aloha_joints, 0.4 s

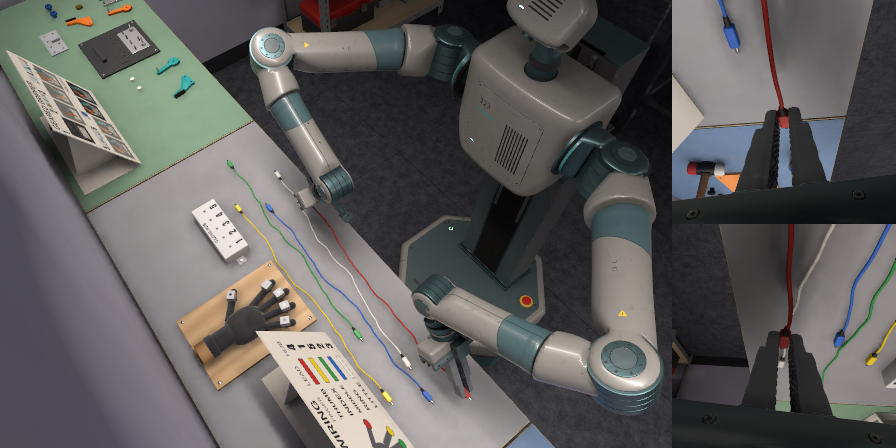R joints 101 33 -123 122 -98 97 3, 490 -301 879, 0 -57 -82, 100 -7 5, 11. L joints 100 41 -117 121 -104 101 -8, 518 343 897, 5 55 -83, -100 -2 -7, 11. Torso joints 681. Camera 867 438 2032, -28 -45 -85, -80 59 -5
[1.737, 0.722, -2.037, 2.113, -1.808, 1.770, -0.141, 0.09, 1.771, 0.573, -2.149, 2.127, -1.703, 1.695, 0.047, 0.09, 0.681]

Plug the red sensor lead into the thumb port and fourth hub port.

[1.828, 0.689, -1.858, 2.037, -1.635, 1.728, -0.066, 0.00, 1.915, 0.766, -2.051, 2.166, -1.636, 1.625, 0.012, 0.00, 0.684]
